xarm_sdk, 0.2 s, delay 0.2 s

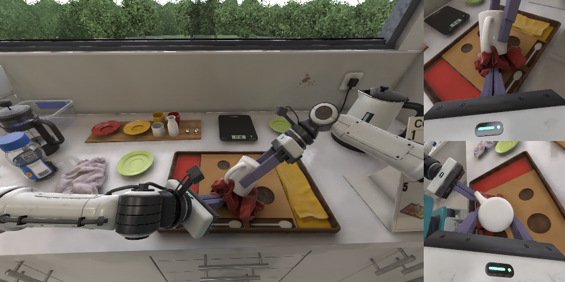R 466 -123 71, -15 72 -68, 81 -30 -50, 76. L 414 -38 34, 47 -54 -70, -75 -66 0, 2. Base. Head -3 39. Camera 155 -4 466, 78 -4 -63, -5 -100 0
right.set_servo_cartesian([466.2, -122.9, 71.3, -143.7, -32.3, 48.2])
right.set_gripper_position(506)
left.set_servo_cartesian([413.9, -37.7, 34.5, 179.7, -45.3, -48.4])
left.set_gripper_position(13)
base.move(0.0, 0.0, 0.0)
head.move(-3.0, 39.0)

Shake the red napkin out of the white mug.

right.set_servo_cartesian([466.3, -123.4, 65.3, -142.9, -32.1, 47.8])
right.set_gripper_position(444)
left.set_servo_cartesian([414.0, -37.9, 32.3, 179.6, -45.0, -48.3])
left.set_gripper_position(3)
base.move(-0.1, 0.2, 0.0)
